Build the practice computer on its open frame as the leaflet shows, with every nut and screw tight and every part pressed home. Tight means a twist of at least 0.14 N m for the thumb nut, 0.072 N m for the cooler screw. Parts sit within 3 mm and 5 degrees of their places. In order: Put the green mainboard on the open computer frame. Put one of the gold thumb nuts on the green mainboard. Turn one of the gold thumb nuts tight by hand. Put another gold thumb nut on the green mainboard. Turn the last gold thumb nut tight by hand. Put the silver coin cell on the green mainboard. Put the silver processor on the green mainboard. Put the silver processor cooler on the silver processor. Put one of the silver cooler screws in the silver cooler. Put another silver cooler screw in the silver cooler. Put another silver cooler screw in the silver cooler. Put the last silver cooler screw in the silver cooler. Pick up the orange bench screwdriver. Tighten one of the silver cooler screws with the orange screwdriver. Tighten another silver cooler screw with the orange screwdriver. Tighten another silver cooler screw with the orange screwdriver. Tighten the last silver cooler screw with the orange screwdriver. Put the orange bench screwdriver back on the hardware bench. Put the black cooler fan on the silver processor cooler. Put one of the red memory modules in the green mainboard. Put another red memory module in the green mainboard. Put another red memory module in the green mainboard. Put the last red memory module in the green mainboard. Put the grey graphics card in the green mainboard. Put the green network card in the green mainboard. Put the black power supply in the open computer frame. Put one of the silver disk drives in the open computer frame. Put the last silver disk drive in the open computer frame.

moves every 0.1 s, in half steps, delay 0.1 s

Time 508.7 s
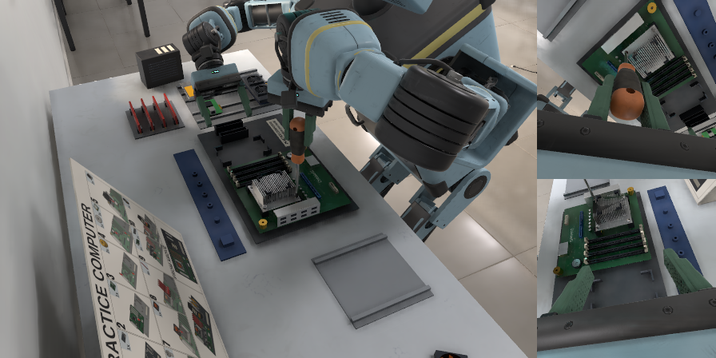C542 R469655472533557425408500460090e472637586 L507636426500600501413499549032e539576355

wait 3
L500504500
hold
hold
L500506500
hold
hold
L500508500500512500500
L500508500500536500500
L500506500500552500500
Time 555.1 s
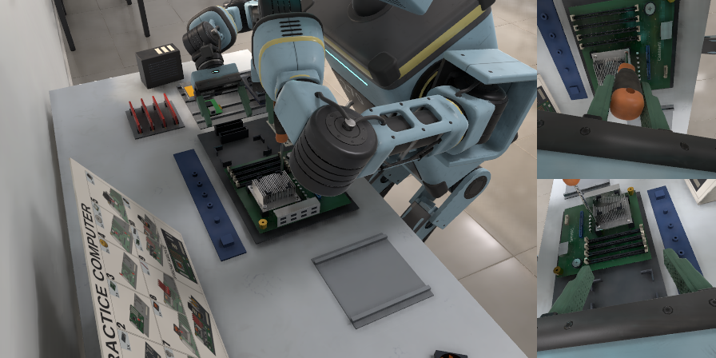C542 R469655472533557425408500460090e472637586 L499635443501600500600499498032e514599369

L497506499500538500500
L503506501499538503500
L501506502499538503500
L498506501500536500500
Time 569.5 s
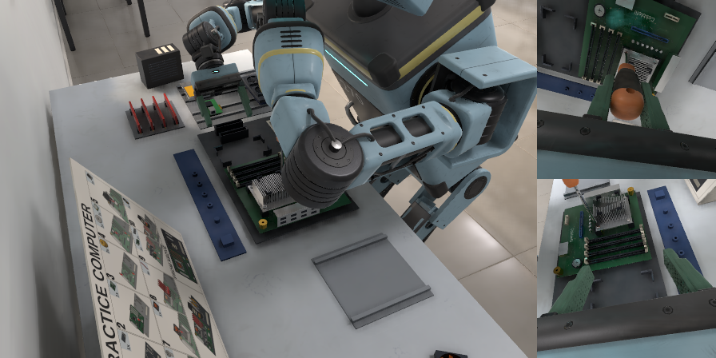C542 R469655472533557425408500460090e472637586 L500636443499600499539500408032e511607371

L500508500500558500500
L500508500500560500500
L498508501499558498500
L496506498501558497500
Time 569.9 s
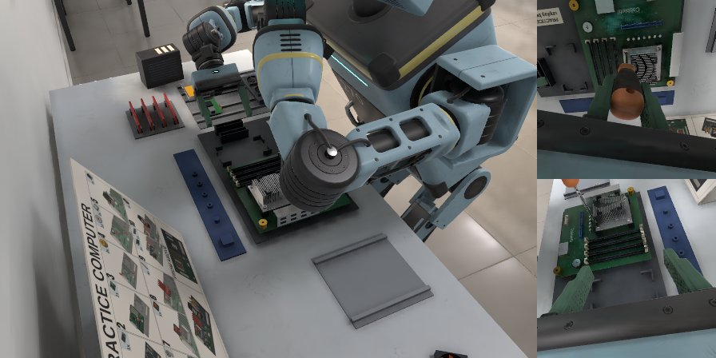C542 R469655472533557425408500460090e472637586 L500636443499600499497499400032e510610373

L498506497502558499500
L500508500500558500500
L501508502498558501500
L500506500500558500500
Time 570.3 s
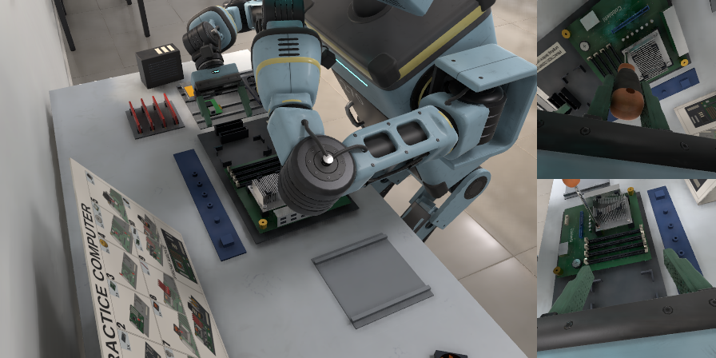C542 R470655472533557425408500460090e472637586 L500636443499600500455499411032e509614374

L500506500500558500500
L500502500500542500500
L500498500500516500500
L500496500500498500500
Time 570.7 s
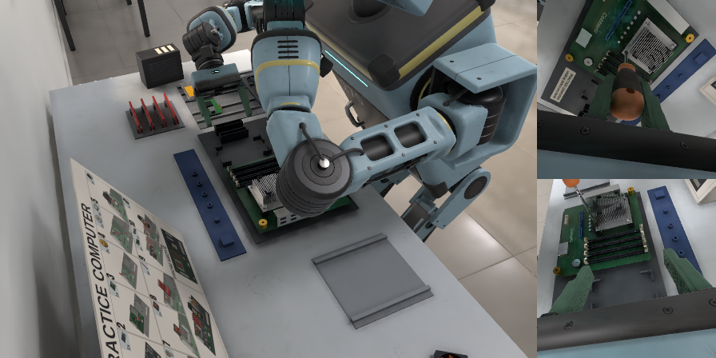C542 R469655472533557425408500460090e472637586 L499636443499600500431499427032e509615374

L500496500500492500500
L500498500500492500500
L500498500
L500496500
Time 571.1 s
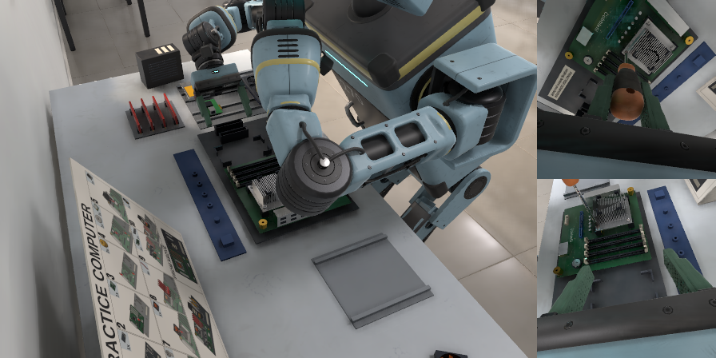C542 R469655472533557425408500460090e472637586 L499635443499600500435499424032e509615374

L500494500
hold
hold
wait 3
Le502490496
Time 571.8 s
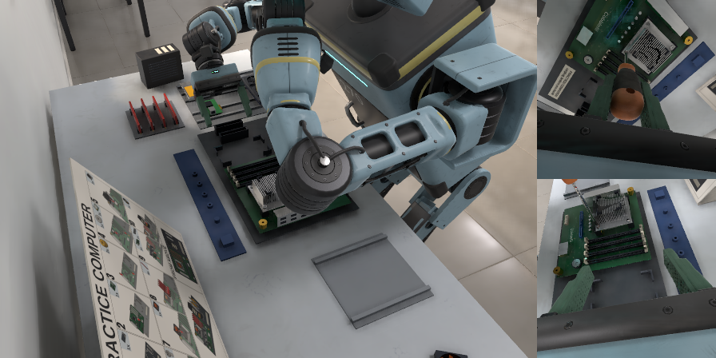C542 R469655472533557425408500460090e472637586 L499635443499600500435499424032e509614374

hold
L500500500500480500500e511466484
L500500500500444500500e522426475
L500498500500418500500e533400473
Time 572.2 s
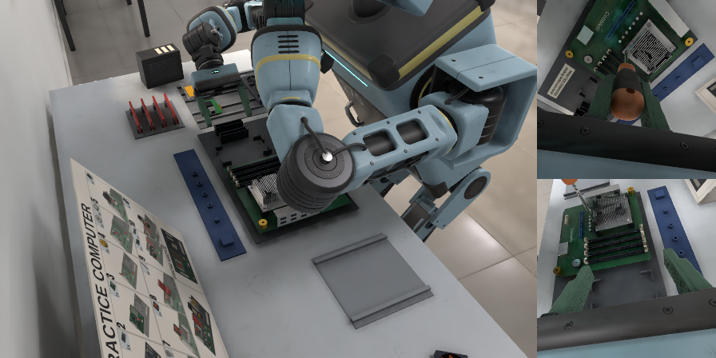C542 R469654472533557425408500460090e472637586 L499635443499600500444499417032e511605371

L499498498502410499500e534412479
L500496500501410502500
L500500500500410500500
L500500500500412500500e511474498
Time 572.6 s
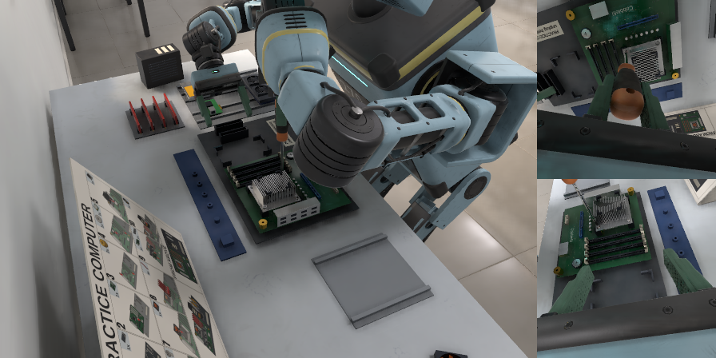C542 R469655472533557425408500460090e472637586 L500635443499600500509500400032e516592369

L500500500500410500500
L502498499500410500500
L502500499500410500500e512472500
L500500500500412500500
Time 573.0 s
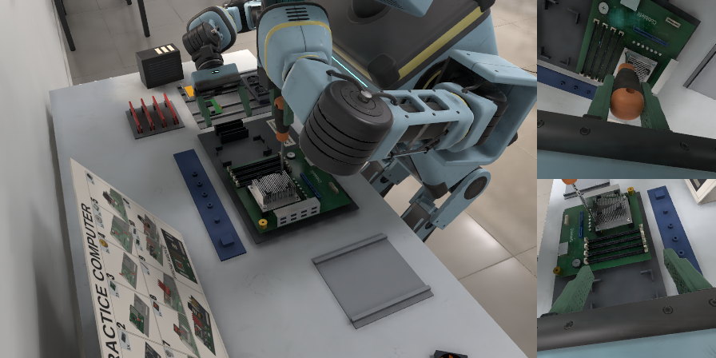C542 R469655472533557425408500460090e472637586 L500635443500600499570500428032e519586368

L500500500500412500500
L501500497502410499500
L501498497502410499500
L497500502499410498500
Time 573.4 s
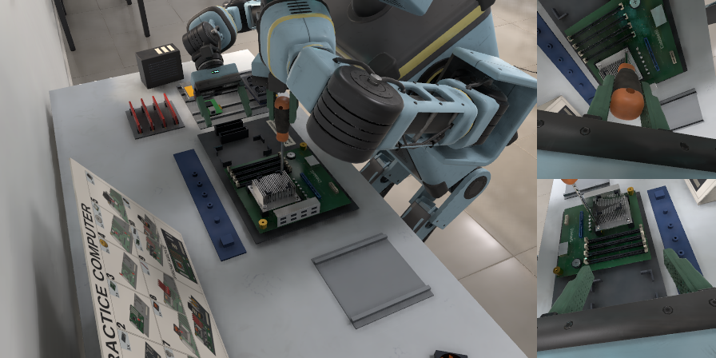C542 R469655472533557425408500460090e472637586 L500635443500600500599500488032e521582368

L497500502499412498500
L500500500500410500500e515470505
L500498500500410500500
L501498502500412500500
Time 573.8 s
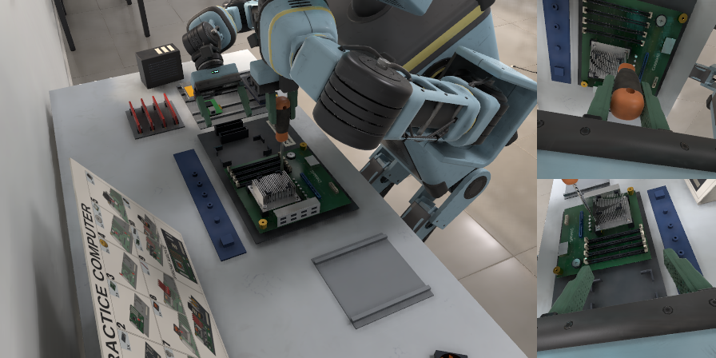C542 R469655472533557425408500460090e472637586 L499635443501600500584499554032e524576370

L500500500500412500500
L500500500500410500500e508488502
L500498500500410500500
L500498500500412500500e499504498
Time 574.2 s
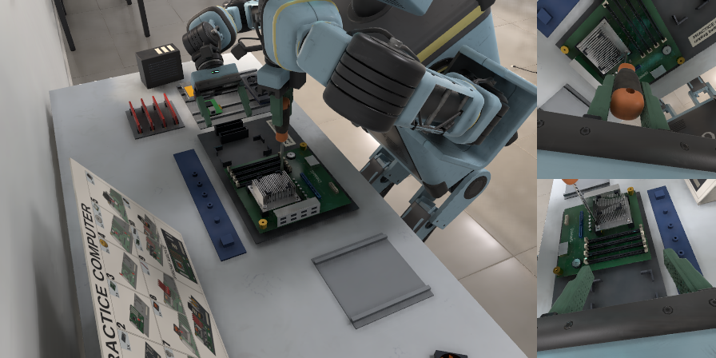C542 R469655472533557425408500460090e472637586 L499635443501600501532499595032e526572370

L500498500500410500500
L500500500500410500500e496506498
L501500502500410500500
L501502502500410500500e503494501
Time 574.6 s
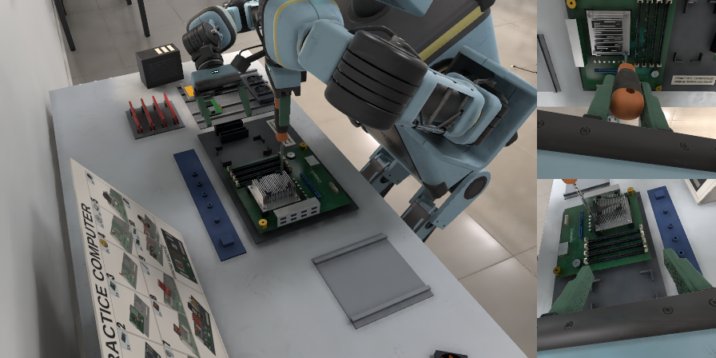C542 R469655472533557425408500460090e472637586 L499635443500600501465499594032e525573370

L502500499500410500500e498508497
L500498500500430500500
L500500500500468500500
hold
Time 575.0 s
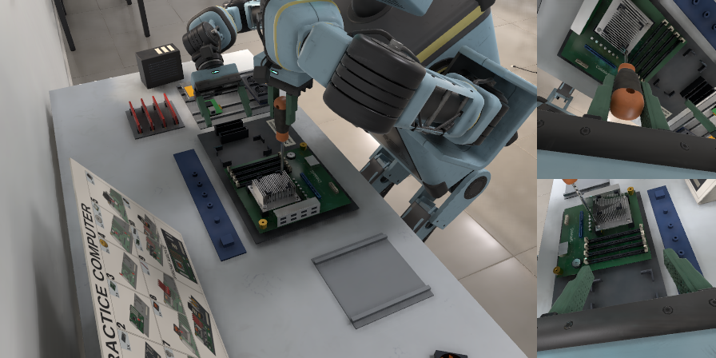C542 R469655472533557425408500460090e472637586 L499635443500600501420499560032e525573370

hold
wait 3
L500502500
L500504500
L500504500
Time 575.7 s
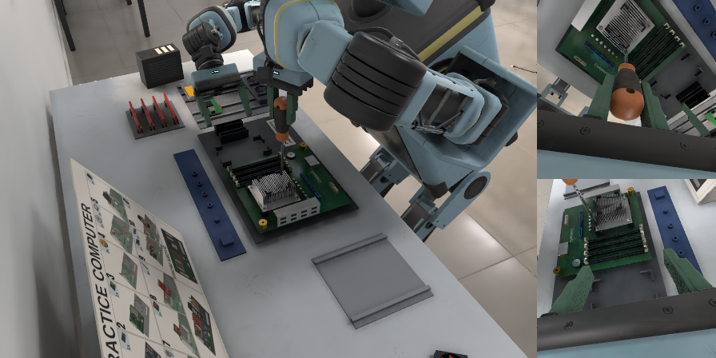C542 R469655472533557425408500460090e472637586 L499635443500600501420499560032e525573370

L500504500
L500504500
L500506500
hold
hold
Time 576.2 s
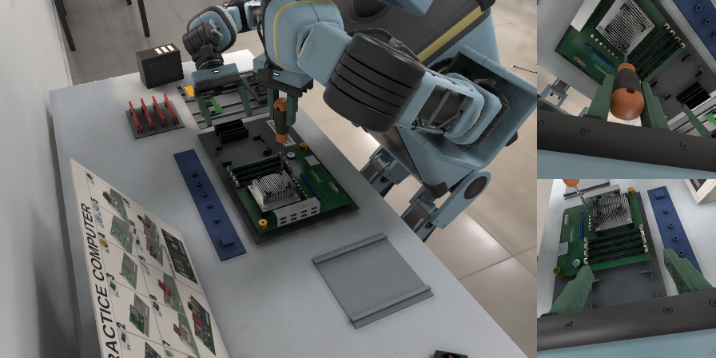C542 R469655472533557425408500460090e472637586 L499636443500600501420499560032e525573370

L500504500
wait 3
L500506500
hold
L500508500
L499508498502512499500
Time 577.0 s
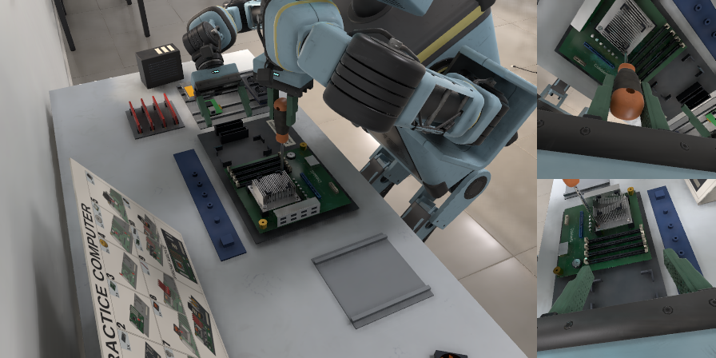C542 R469655472533557425408500460090e472637586 L499636443500600501420499560032e525573370

L499506498502536499500
L500506500500552500500
L500506500500556500500
L502508499500558500500
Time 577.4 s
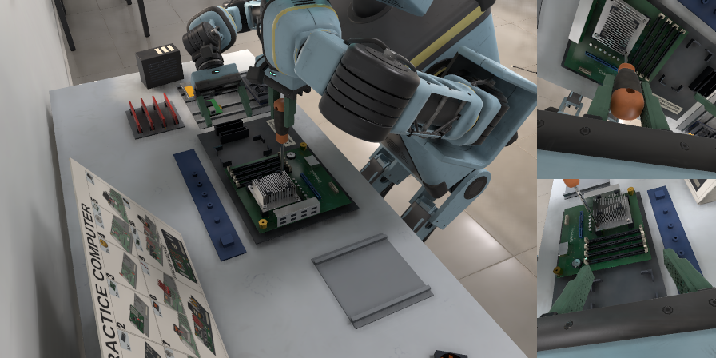C542 R469655472533557425408500460090e472637586 L499636443500600501444499583032e523577369

L502508499500558500500
L502506499500558500500
L498506501499558498500
L498506501499558498500
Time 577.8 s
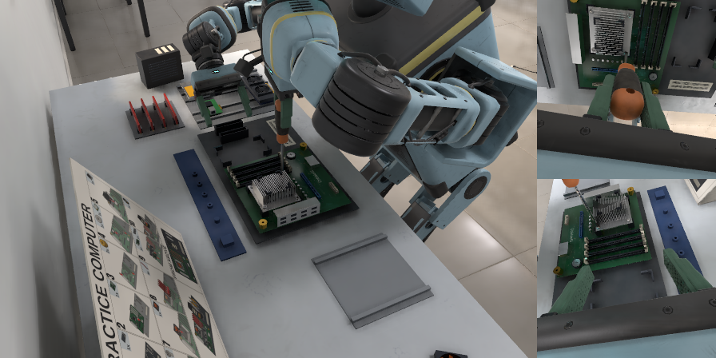C542 R469655472533557425408500460090e472637586 L500636443500600501484499599032e521582369

L502508499500558500500
L498508497502558499500
L500506496502558499500
L502506499500558500500
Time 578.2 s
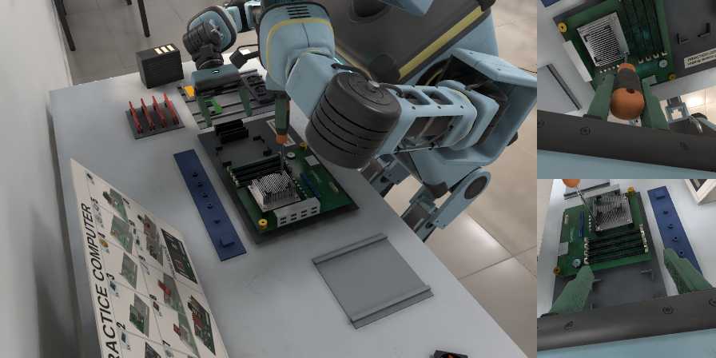C542 R469655472533557425408500460090e472637586 L500636443500600501532499595032e519586368

L500506500500558500500
L498508501499558498500
L500508500500558500500
L500506500500558500500
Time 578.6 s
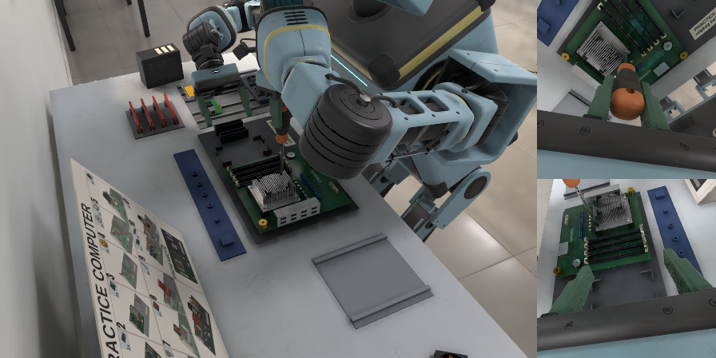C542 R469655472533557425408500460090e472637586 L500636443501600500565499576032e517591368

L500506500500558500500
L502506499500558500500
L500508500500560500500
L502508499500558500500
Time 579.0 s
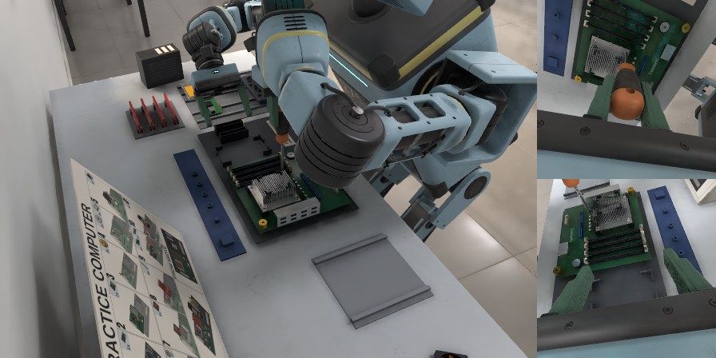C542 R469655472533557425408500460090e472637586 L500636443500600500591500541032e516595368

L502506499500558500500
L502506499500558500500
L498506501499558498500
L498508501499558498500
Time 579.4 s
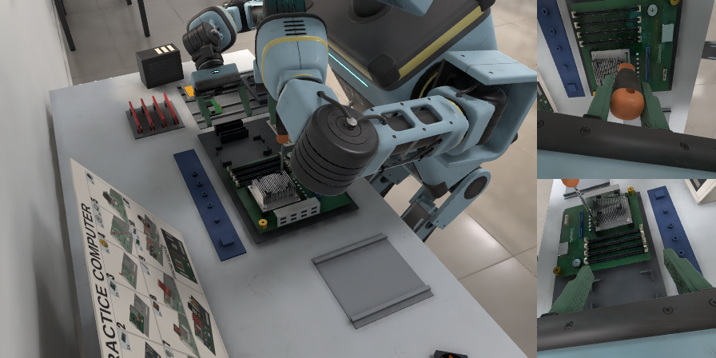C542 R469655472533557425408500460090e472637586 L500636443500600500600500499032e514598369

L502508499500558500500
L502506499500558500500
L498506501499558498500
L498506501499558498500
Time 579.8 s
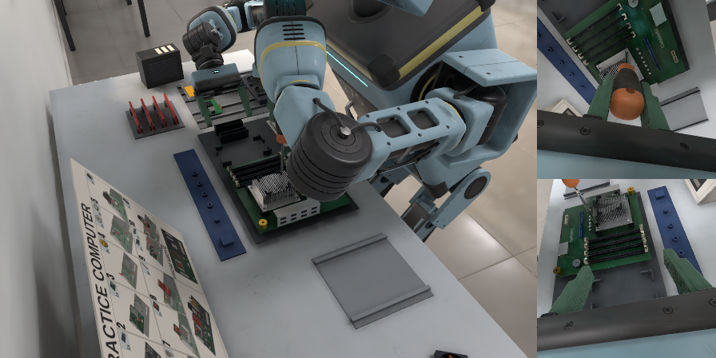C542 R469655472533557425408500460090e472637586 L500636443500600499590500457032e513602370

L498508497502558499500
L498508497502558499500
L500506500500558500500
L500506500500558500500
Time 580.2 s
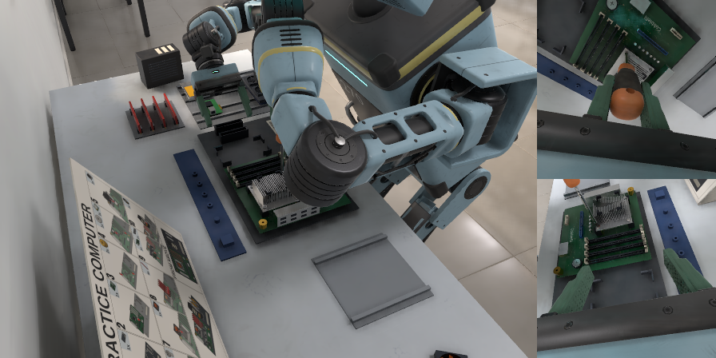C542 R469655472533557425408500460090e472637586 L500636443500600500564500423032e512606371

L500506500500558500500
L500508500500558500500
L500508500500558500500
L500506500500558500500
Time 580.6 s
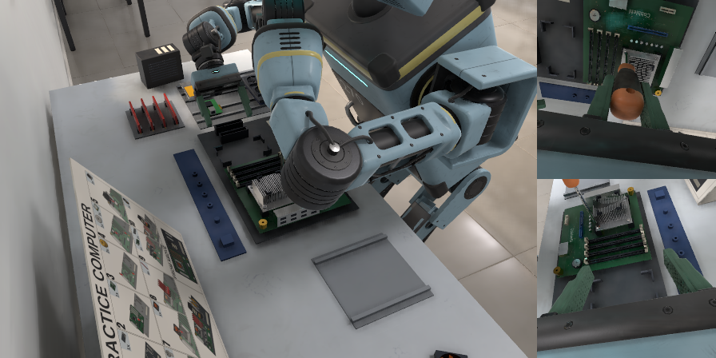C542 R469655472533557425408500460090e472637586 L500636443500600500526500403032e511609372

L500506500500558500500
L500508500500558500500
L500506500500558500500
L500506500500558500500
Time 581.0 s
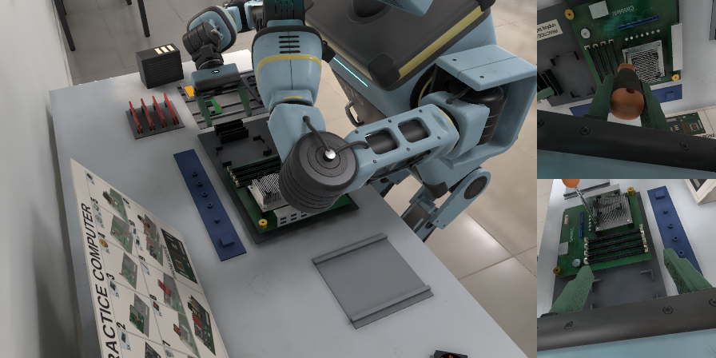C542 R469655472533557425408500460090e472637586 L500636443499600500482499402032e510612373

L500508500500558500500
L502508499500558500500
L502506499500558500500
L498502501499544498500
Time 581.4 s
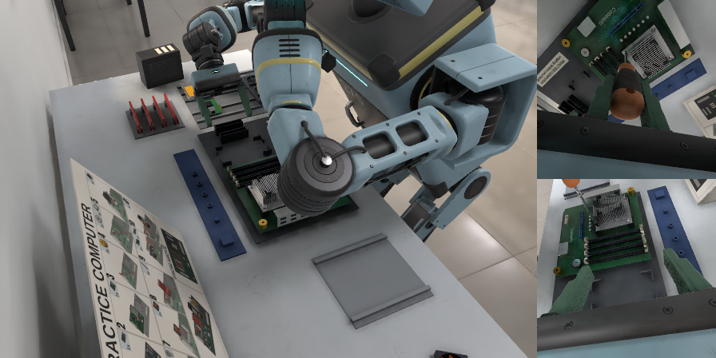C542 R469655472533557425408500460090e472637586 L500636443498600500443499418032e509615374

L496498498501518497500
L500496496502498499500
L500498500500490500500
L501498502498492501500
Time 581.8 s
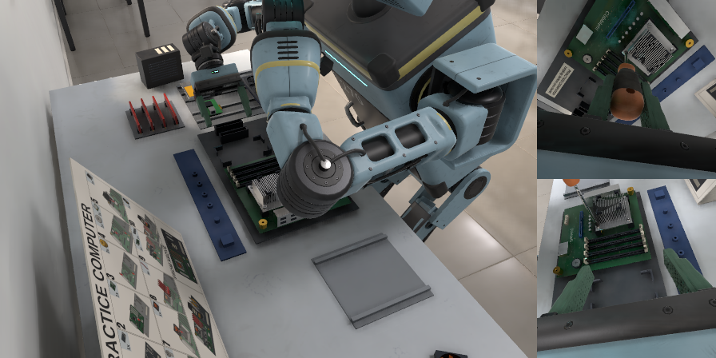C542 R469655472533557425408500460090e472637586 L499636442499600501439500421032e509615374

L501496502
L502494499
hold
L500496500
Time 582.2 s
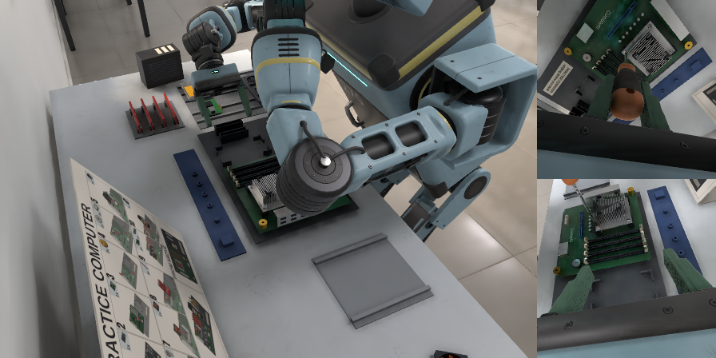C542 R469655472533557425408500460090e472637586 L500635442499600500440499420032e509614374

hold
hold
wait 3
Le502490496
hold
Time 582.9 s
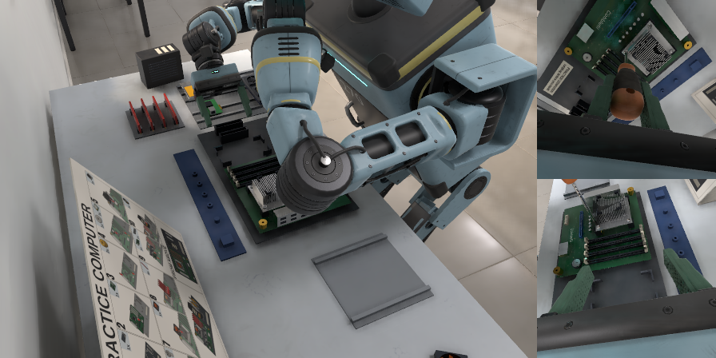C542 R469655472533557425408500460090e472637586 L500635443499600500440500420032e509613374

L500498500500480500500e511466487
L500498500500444500500e522428475
L500500500500418500500e533402473
L499500498502410499500e534412479
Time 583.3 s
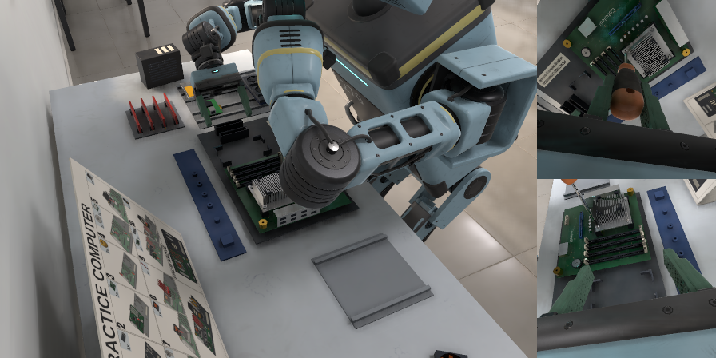C542 R469655472533557425408500460090e472637586 L500635443499600499465499406032e513600370

L498496501500410500500
L500500500500412500500e512468497
L500500500500412500500
L500498500500410500500
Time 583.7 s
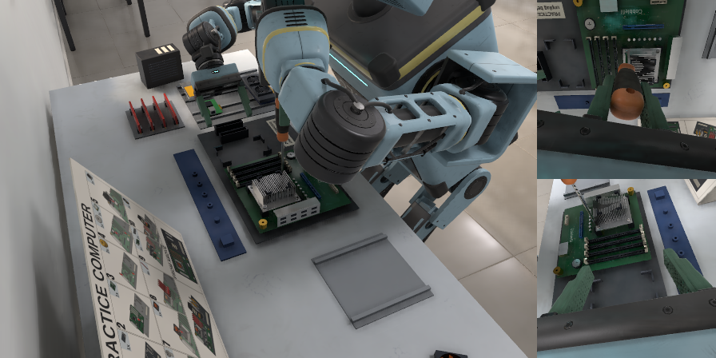C542 R469655472533557425408500460090e472637586 L500635443500600499532500405032e517590368

L500498500500410500500e512472500
L502500499500410500500
L500500500500412500500
L500500500500412500500
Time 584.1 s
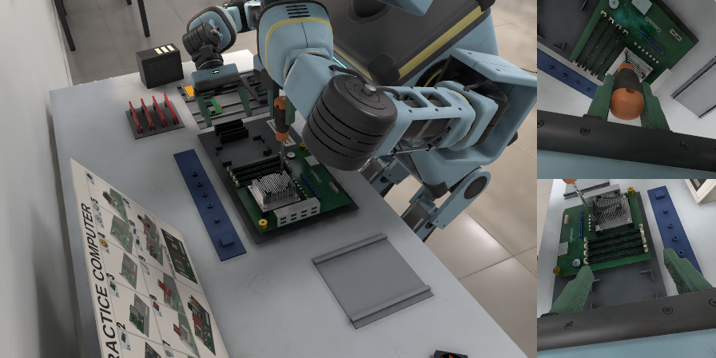C542 R469655472533557425408500460090e472637586 L500635443500600499585500447032e519585368

L501500502500410500500
L501498502500410500500
L501498502500410500500
L501500497502412499500e515472502
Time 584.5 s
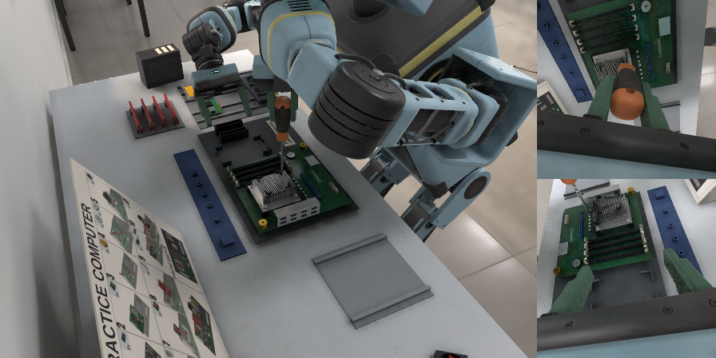C542 R469655472533557425408500460090e472637586 L500635443500600499599500512032e521580369

L498500497502410499500
L500500500500410500500
L501500502500412500500e515470510
L500498500500410500500e510480505
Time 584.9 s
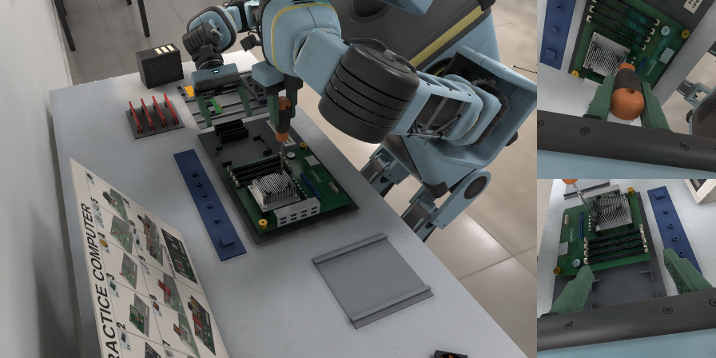C542 R469655472533557425408500460090e472637586 L500635443501600500570499572032e525573370

L500498500500410500500e504494500
L500500500500412500500e500502500
L502500499500410500500e499504498
L500498500500410500500e499502498
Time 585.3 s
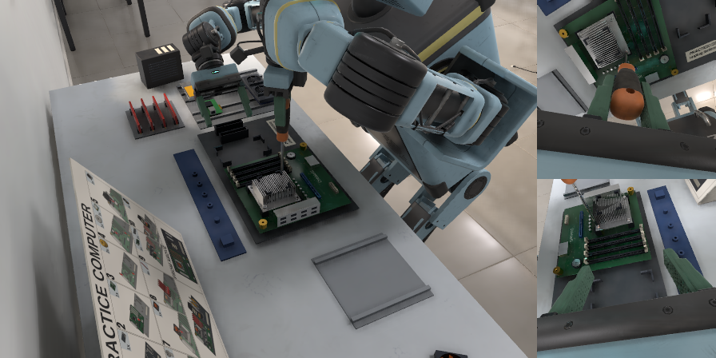C542 R469655472533557425408500460090e472637586 L500635443500600501509499600032e525573370

L499500498502410499500e499502498
L499500498502410499500
L500500500500412500500e504496502
L501500502500412500500e496508500
